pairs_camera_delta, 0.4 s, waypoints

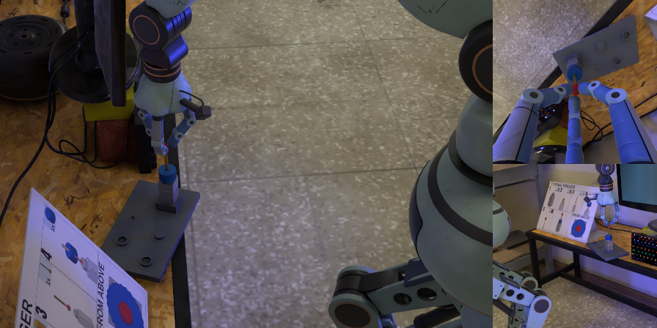R -142 -38 1425, -4 73 68, -94 20 -28, 11, tips 0 -12 146, 13 7 146, -12 6 146. Camera 1102, 2 -74 -67

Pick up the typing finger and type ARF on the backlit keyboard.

position x=+22 y=-11 z=-22 rotation rx=+5.1 ry=-9.1 rz=-1.1 grip=+43 thumb thumb_x=+0 thumb_y=-23 thumb_z=+0 index index_x=+18 index_y=+11 index_z=+0 middle middle_x=-18 middle_y=+11 middle_z=+0
